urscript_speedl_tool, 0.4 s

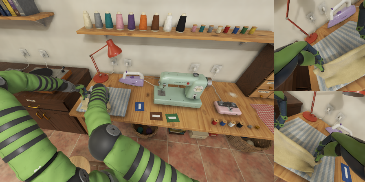R -238 678 584, -3 100 0, 5 0 100, 0, tips 14 32 146, 24 43 144, 7 44 144. L -430 678 619, 2 100 -1, -20 0 -98, 0, tips 14 -30 146, 23 -42 144, 6 -43 143. Camera 786, 0 70 72, 100 0 0

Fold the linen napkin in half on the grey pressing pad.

speedl(in_tool([0.002, -0.018, -0.021, 0.00, 0.00, 0.00]), a=5) # right
rq_move(255) # right
set_thumb([0.000, 0.000, 0.000]) # right
set_index([0.000, 0.000, 0.000]) # right
set_middle([0.000, 0.000, 0.000]) # right
speedl(in_tool([0.001, 0.019, -0.020, 0.00, 0.00, 0.00]), a=5) # left
rq_move(255) # left
set_thumb([0.000, 0.000, 0.000]) # left
set_index([0.000, 0.000, 0.000]) # left
set_middle([0.000, 0.000, 0.000]) # left
